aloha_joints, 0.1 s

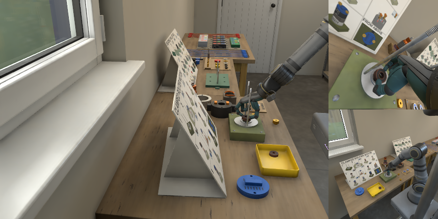R joints -33 8 -27 135 -70 16 96, 444 1 59, 0 0 -100, 92 -40 0, 17, tips 15 19 92, 15 59 92, 5 38 53. Torso joints 573. Base. Camera 573 1120 575, 16 -90 -40, -99 -17 -1
[-0.584, 0.135, -0.479, 2.355, -1.223, 0.273, 1.676, 0.22, 0.015, 0.019, 0.092, 0.015, 0.059, 0.092, 0.005, 0.038, 0.053, 0.573, 0.000, 0.000, 0.000]

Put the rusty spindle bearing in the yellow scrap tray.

[-0.553, 0.044, -0.443, 2.337, -1.018, 0.348, 1.433, 0.03, 0.015, 0.035, 0.084, 0.017, 0.042, 0.083, 0.005, 0.038, 0.051, 0.573, 0.000, 0.000, -0.001]
